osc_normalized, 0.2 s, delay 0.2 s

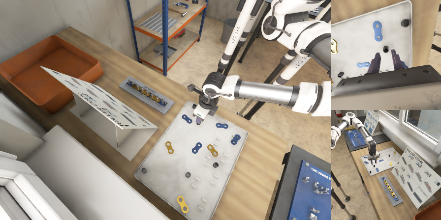R 572 -82 863, 0 0 -100, -100 -1 0, 31. Base. Camera 928 -23 1473, -42 -30 -86, -58 81 0

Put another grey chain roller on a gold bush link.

[0.000, 0.001, -0.057, 0.000, 0.000, 0.000, 0.44, 0.000, 0.000, 0.000]
